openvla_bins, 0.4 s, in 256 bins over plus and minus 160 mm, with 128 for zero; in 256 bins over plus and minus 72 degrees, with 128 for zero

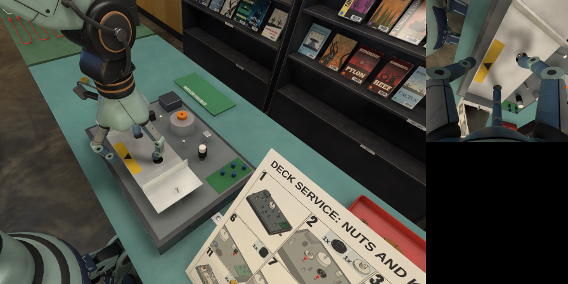R -168 10 489, -6 66 75, 77 -44 45, 83, tips 0 -49 146, 43 25 146, -43 25 146. Base. Camera 1295, 6 -66 -75

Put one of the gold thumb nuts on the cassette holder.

127 113 115 128 128 128 131 128 132 128 125 127 128 131 126 128 128 128 128
